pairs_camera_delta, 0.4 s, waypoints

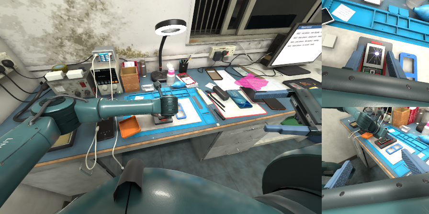R 300 10 329, -89 3 45, 28 -76 59, 110. L -3 -11 581, -14 -3 99, 98 -13 13, 50. Camera 451, 0 -71 -70

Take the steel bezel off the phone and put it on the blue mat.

R: position x=+0 y=+0 z=+0 | L: position x=+0 y=+0 z=-1 grip=-18
